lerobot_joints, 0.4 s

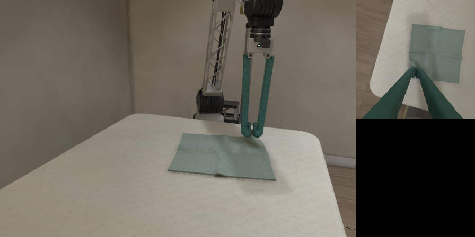R joints -24 21 88 0 71 14, 794 322 890, 0 0 -100, 17 -99 0, 5. Torso joints 160. Camera 1768 397 1237, -90 -32 -31, -34 94 0
{"j1.pos": -23.8, "j2.pos": 21.3, "j3.pos": 87.7, "j4.pos": -0.1, "j5.pos": 71.1, "j6.pos": 14.1, "grip.pos": 3, "t1.pos": 160.2}

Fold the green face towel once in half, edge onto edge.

{"j1.pos": -20.8, "j2.pos": 23.5, "j3.pos": 80.4, "j4.pos": -0.1, "j5.pos": 76.2, "j6.pos": 11.2, "grip.pos": 3, "t1.pos": 160.2}
